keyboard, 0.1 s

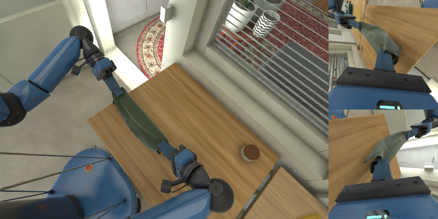R 49 558 131, -55 54 64, -21 -83 52, 2. L -125 557 333, 54 54 -64, -48 83 29, 2. Base. Camera 679, 9 90 43, 100 -9 0

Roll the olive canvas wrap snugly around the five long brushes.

R> d2 w2 L> d2 w2 x1
